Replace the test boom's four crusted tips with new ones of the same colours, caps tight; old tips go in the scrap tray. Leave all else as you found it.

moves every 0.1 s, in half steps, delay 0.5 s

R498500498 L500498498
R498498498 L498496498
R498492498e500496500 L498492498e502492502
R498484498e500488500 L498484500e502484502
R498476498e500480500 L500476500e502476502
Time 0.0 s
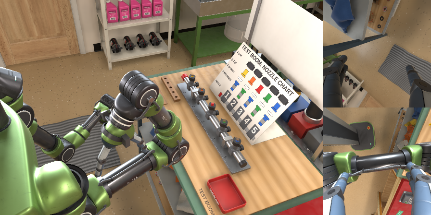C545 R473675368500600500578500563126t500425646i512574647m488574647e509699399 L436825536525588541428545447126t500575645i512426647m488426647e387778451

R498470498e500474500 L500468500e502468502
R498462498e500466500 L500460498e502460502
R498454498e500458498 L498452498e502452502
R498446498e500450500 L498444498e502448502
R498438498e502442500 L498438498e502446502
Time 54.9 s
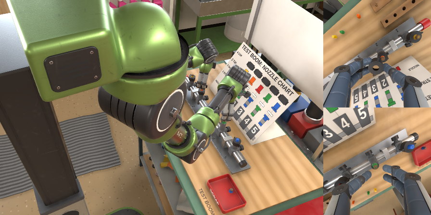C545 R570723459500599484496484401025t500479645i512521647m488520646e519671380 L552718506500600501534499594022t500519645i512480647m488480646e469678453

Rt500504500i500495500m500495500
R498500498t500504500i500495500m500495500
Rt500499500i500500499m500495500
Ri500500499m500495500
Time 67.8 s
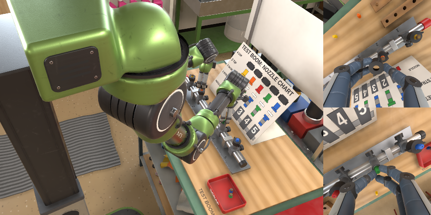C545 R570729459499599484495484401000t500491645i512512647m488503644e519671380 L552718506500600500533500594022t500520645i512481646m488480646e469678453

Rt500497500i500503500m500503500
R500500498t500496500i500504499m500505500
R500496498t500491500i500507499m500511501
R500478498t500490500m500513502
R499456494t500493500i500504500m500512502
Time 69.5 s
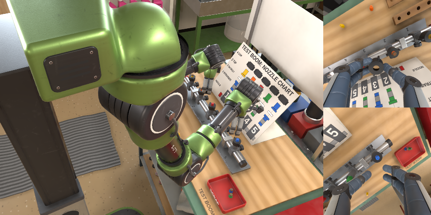C545 R576718433497599486478485404025t500479645i512521647m488520646e514678366 L556718495500600500517500599022t500520645i512481646m488480646e472677451

R512498437 L536498409498456500500
R505498470498506500500 L534502411498456500500
L529512424498456500500
L521526444500458502500
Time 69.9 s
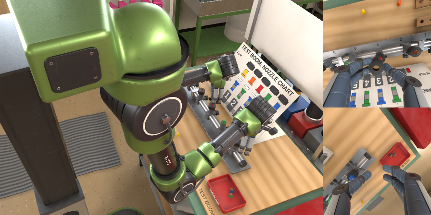C545 R581718410495599487463486408025t500479645i512521647m488520646e509681355 L563718480500600501490499600022t500520645i512481646m488480646e479675447

L511536469500460502500
L503540486500462500500
L498536496498466500500
L496530500498470500500
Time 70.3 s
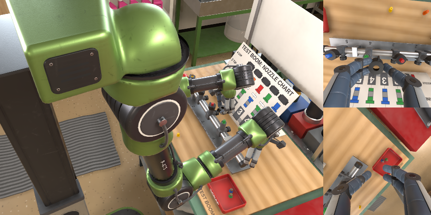C545 R584718400494599486457485411025t500479645i512521647m488520646e507682351 L569719464500600501465499594022t500520645i512481646m488480646e488670443

L496518500500480500500
L496508500500488500500
L496502500
hold
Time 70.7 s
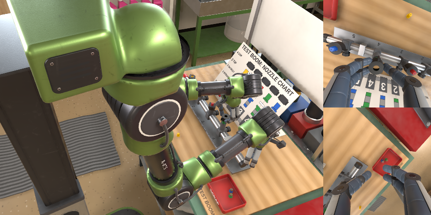C545 R584718400493599486457484411025t500479645i512521647m488520646e507682351 L572725458499600501444499583022t500520645i512481646m488480646e495665441

hold
hold
hold
L496498502
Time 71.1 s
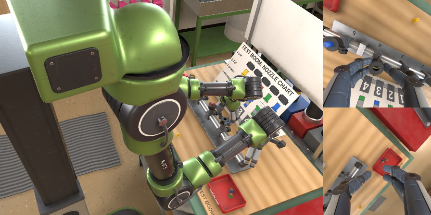C545 R584718400494599486457484411025t500479645i512521647m488520646e507682351 L572728458499600500434499576022t500520645i512481646m488480646e497663441

R496498502
hold
L498498502
Li500521492
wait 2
L496498500500500498500
L496500500
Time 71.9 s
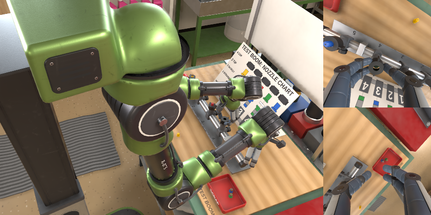C545 R584718400494599486457484411025t500479645i512521647m488520646e507682351 L571728459499600500434499575022t500520645i512481646m488480646e497664441

L496502498
L496504498
L496508500
L496512500
L498514502
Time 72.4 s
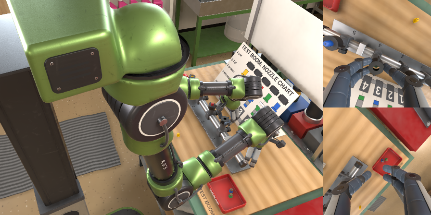C545 R584718400493599486457484411025t500479645i512521647m488520646e507682351 L571728459499600500434499575022t500520645i512481646m488480646e497663441

L498512500
L498512500
L498508500
L496506500
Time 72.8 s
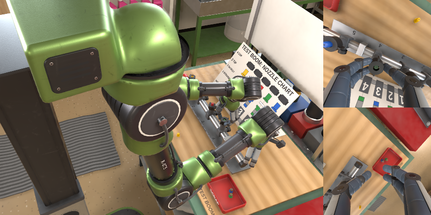C545 R584718400494599486457484411025t500479645i512521647m488520646e507682351 L571729458500600500434500575022t500520645i512481646m488480646e497664441

hold
hold
L498502502500518500500
L498502502500538500500
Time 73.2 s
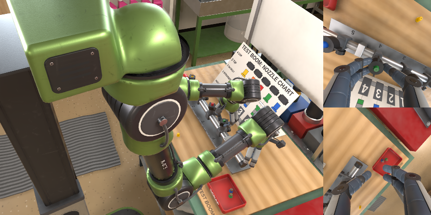C545 R584718400494599486457484411025t500479645i512521647m488520646e507682351 L571732458500600500434500575022t500520645i512481646m488480646e497664441

L498502502500570498500
L498502502500596498500
L500502502500618500500
L500504500500630500500
L500504500500634500500
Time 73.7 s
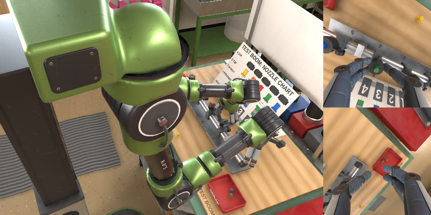C545 R583718400494599486457484411025t500479645i512521647m488520646e507682351 L571732459500600500436500577022t500520645i512481646m488480646e497664441

L500502500500632498500
L500502500500618498500
L498502500500600498500
L498502500500578498500
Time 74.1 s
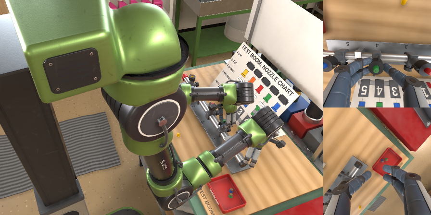C545 R583718400494599486457485411025t500479645i512521647m488520646e507682351 L571732459500600500478500598022t500520645i512481646m488480646e489670440

L498502500500558498500
L498502500500542498500
L498500500500532498500
L498500500500522498500
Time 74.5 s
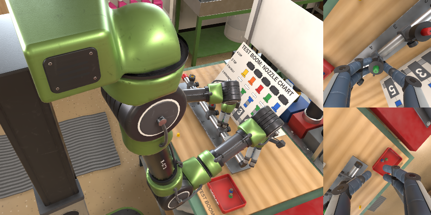C545 R583718400494599486457484411025t500479645i512521647m488520646e507682351 L572733459499600499551501586022t500520645i512481646m488480646e477676440

L498500500500516500500
L498500500500510500500
L498500500500508500500
L498500500500508500500
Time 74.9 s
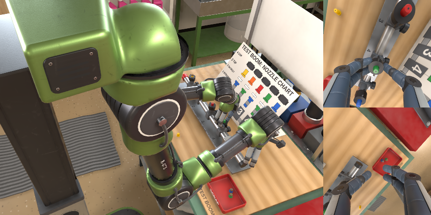C545 R584718400494599486457484411025t500479645i512521647m488520646e507682351 L572733459500600500580500560022t500520645i512481646m488480646e472678441

L498500500500508500500
L498500500500508500500
L498500500500510500500
L498500500500510500500
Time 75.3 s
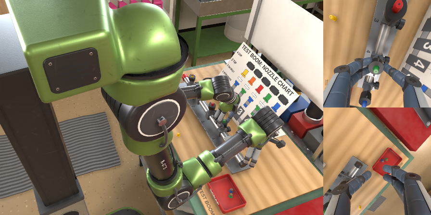C545 R583718400494599486457484411025t500479645i512521647m488520646e507682351 L572733459500600500586500551022t500520645i512481646m488480646e471678442

L498500500500510500500
L498498500500498500500
hold
hold
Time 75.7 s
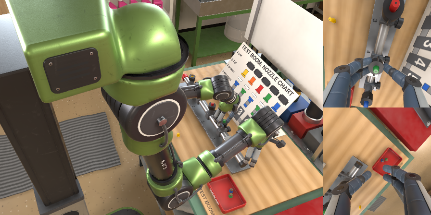C545 R583718400494599486457484411025t500479645i512521647m488520646e507682351 L572733459500600500588500548022t500520645i512481646m488480646e470679442

hold
hold
Lt500481493i500516494m500516495
Lt500493498i500506498m500505498
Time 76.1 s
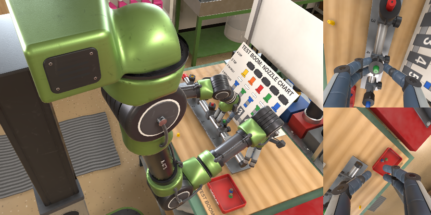C545 R583718400494599486457484411025t500479645i512521647m488520646e507682351 L572733459500600500590500545022t500520645i512481646m488480646e470679442

L498496500t500501500i500499500m500499500
Lt500502500i500498500m500498500
Lt500503500i500497500m500497500
L498496500t500504500i500496500m500496500
L498484500t500511500i500490500m500489500
L498468500m500491500
L498446500i500494500m500495500
L498432500t500502500
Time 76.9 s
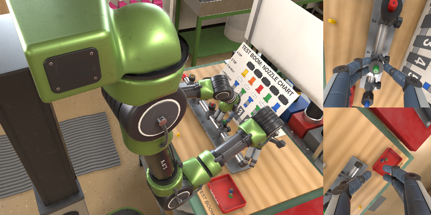C545 R584718400494599486457484411025t500479645i512521647m488520646e507682351 L572732459500600500589500546027t500522646i512478647m488478646e470679442

L498430500
L498438500
L496460500
hold
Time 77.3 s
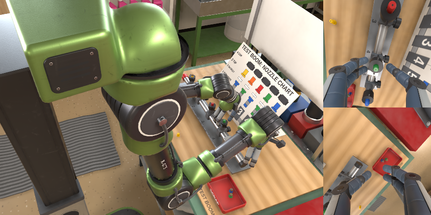C545 R584718400494599486457484411025t500479645i512521647m488520646e507682351 L572730459500600500589500546044t500531646i512470647m488469646e470679442

hold
hold
hold
B500503500
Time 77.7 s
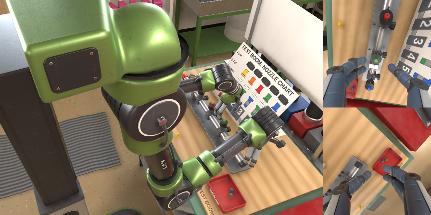C545 R583718400494599486457484411025t500479645i512521647m488520646e507682351 L572720459500600500589500546048t500533646i512468647m488468646e471678442

L498498500 B501512500
B502524500
L495498508498500498500 B503537500
L493500511 B503548501
B504557501
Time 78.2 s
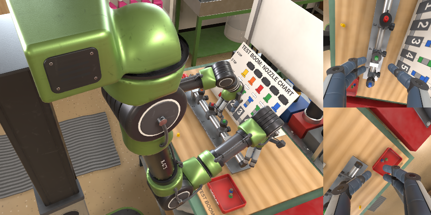C545 R584718400494599486457484411025t500479645i512521647m488520646e507682351 L572717459500600500589500546048t500533646i512468647m488468646e472678442

B505562500
B505564500
B504563500
B504559501
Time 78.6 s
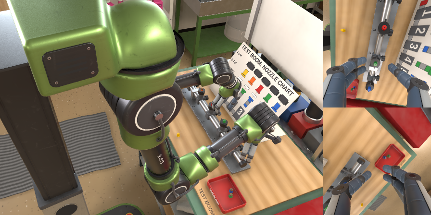C545 R581718407493599486457485411025t500479645i512521647m488520646e503682359 L569717466500600501589500546048t500533646i512468647m488468646e468678450

B504552501
B504544501
B503533500
B501520500
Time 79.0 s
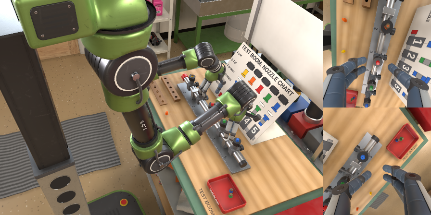C545 R569718432494599486457484411025t500479645i512521647m488520646e493682382 L558717491501600500589500546048t500533646i512468647m488468646e458678473

hold
hold
hold
hold
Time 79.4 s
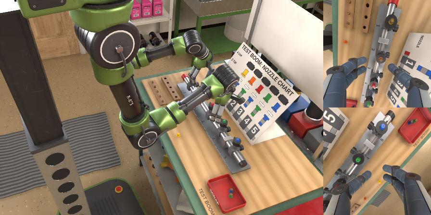C545 R560718453494599486457484411025t500479645i512521647m488520646e484682403 L549717512501600499589500547048t500533646i512468647m488468646e448678494

hold
hold
hold
hold
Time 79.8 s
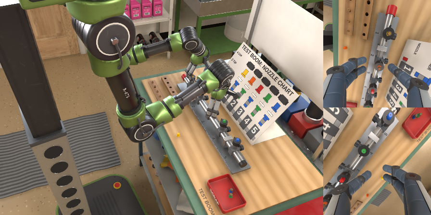C545 R558718458494599486457484411025t500479645i512521647m488520646e482682407 L547717516501600500589500547048t500533646i512468647m488468646e446678499

hold
hold
hold
hold
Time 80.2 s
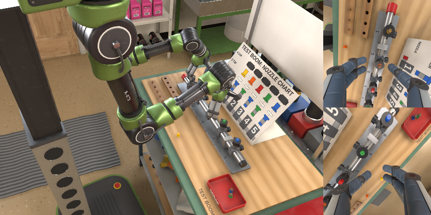C545 R559718457494599486457484411025t500479645i512521647m488520646e482682407 L547717515500600500589500547048t500533646i512468647m488468646e446678498

L504506496500502500500
L513516489500504500500
L522526480500506500500
L528532474500508500500
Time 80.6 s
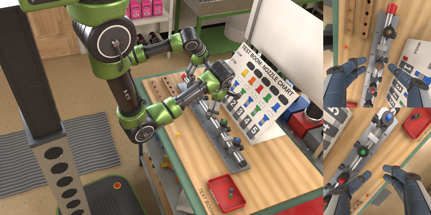C545 R558718457494599486457484411025t500479645i512521647m488520646e482682407 L547717515500600500589500547048t500533646i512468647m488468646e446678499

L526530474500508500500
L520524480500506500500
L511514489
hold
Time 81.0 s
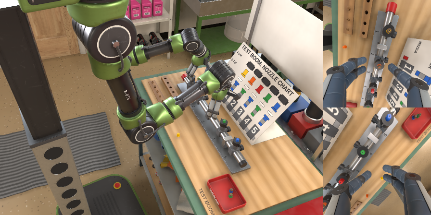C545 R558718457494599486457484411025t500479645i512521647m488520646e482682407 L548718515500600500589500546048t500533646i512468647m488468646e447678498

hold
hold
L498516500t500496500i500504500m500504500
L498534498t500495500i500505500m500505500
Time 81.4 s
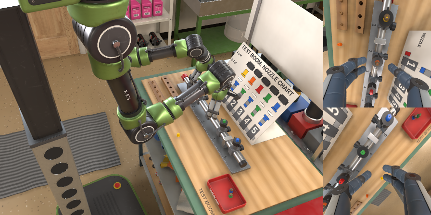C545 R559718457494599486457484411025t500479645i512521647m488520646e482682407 L552724511500600500591500542048t500533646i512468647m488468646e450676498

L498542498t500495500i500505500
L498538500t500495500i500505500m500505500
L498526500t500495500i500505500m500505500
L496518500t500495500i500505500
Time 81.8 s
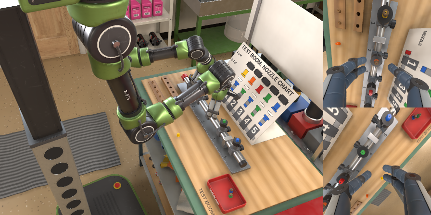C545 R558718457494599486457484411025t500479645i512521647m488520646e482682407 L553724510500600500591500541048t500533646i512468647m488468646e451676498

Lt500495500i500505500m500504500
L496504500t500495500i500505500m500504500
Lt500499500i500505500m500504500
Lt500498500i500501500m500500501
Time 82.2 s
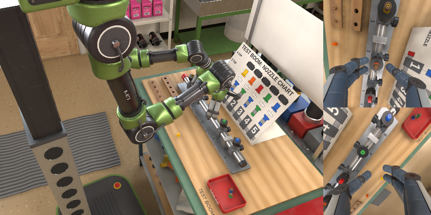C545 R559718457494599486457484411025t500479645i512521647m488520646e482682407 L553730510500600500591500542037t500527646i512474647m488473646e451676497

L498500500t500489496i500508497m500507498
Lt500479491i500515494m500514495
Lt500473487i500521492m500520492
hold
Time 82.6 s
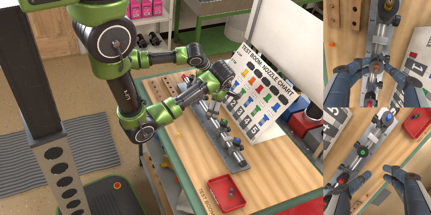C545 R558718457494599486457484411025t500479645i512521647m488520646e482682407 L553733510500600500591500542027t500523646i512479647m488478647e451676497

hold
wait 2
L498498500500484498500
L496498500500462498500
L496498500500430500500
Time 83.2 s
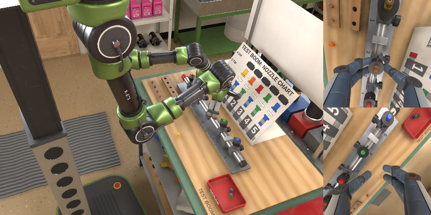C545 R559718457494599486457484411025t500479645i512521647m488520646e482682407 L553733510500600500591500542023t500520645i512480646m488480646e451676497

L496496500500404500500
L496496500502380500500
L496496500502368500500
L496496500502360500500
L496496500502360500500
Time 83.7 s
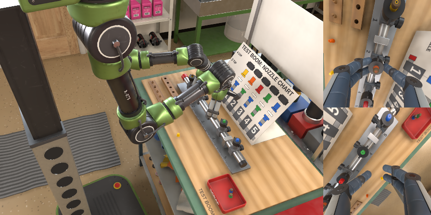C545 R558718457494599486457484411025t500479645i512521647m488520646e482682407 L553733510500600500585500553023t500520644i512480646m488480646e451676497

L496496498502366500500
L496496498502376502500
L496494498502398502500
L496492500502424502500
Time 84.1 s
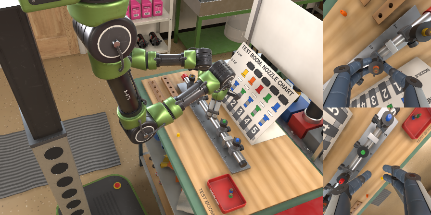C545 R558718457494599486457484411025t500479645i512521647m488520646e482682407 L553733510500600499533501594023t500520644i512480646m488480646e459672495

L498490500502456502500
L498488500500480500500
hold
hold
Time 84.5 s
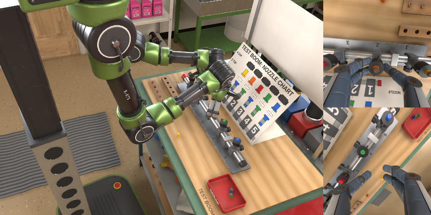C545 R558718457494599486457484411025t500479645i512521647m488520646e482682407 L553733510501600500459501591022t500520644i512480646m488480646e472663495

hold
Lt500476490i500521492
hold
hold
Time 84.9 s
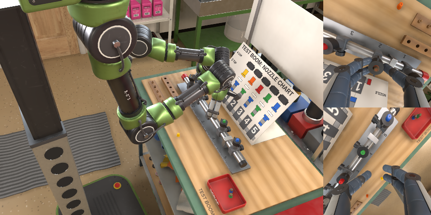C545 R559718457494599486457484411025t500479645i512521647m488520646e482682407 L553731510500600501437499578022t500520644i512480646m488480646e479658495

L498478500500508500500
L496456500500518500500
L494436505500528500500
L491432513500532500500
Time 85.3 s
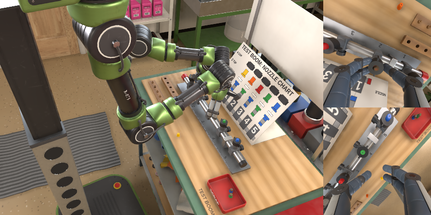C545 R558718457494599486457484411025t500479645i512521647m488520646e482682407 L553731510500600500437500578022t500520644i512480646m488480646e479658496

L481448534500538500500
R496498504 L473468556500540500500
R494498522500496500500 L466488571500544500500
R492498547500492500500 L465494579500544500500
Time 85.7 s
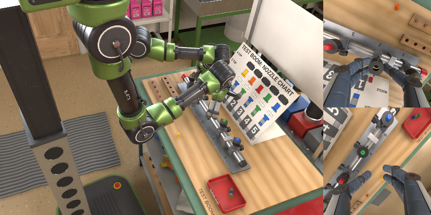C545 R559718457494599486457484411025t500479645i512521647m488520646e482682407 L553727510500600500442500581022t500520644i512480646m488480646e478659495

R487500581500486500500 L465498581502544500500
R484500609500480500500 L465498581502544500500
R481500627500476500500 L465498579502544500500
R480500635500474500500 L465498579500544500500
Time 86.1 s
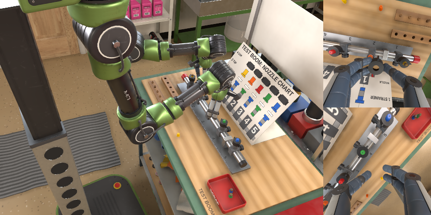C545 R558718457494599486457485411025t500479645i512521647m488520646e482682407 L550719516500600500461500592022t500520644i512480646m488480646e471664497

R478500639502474500500 L463498579500544498500
R478500637502476500500 L463498579500544498500
R478502633502476500500 L463496579500546498500
R481508623502478500500 L465496577502544500500
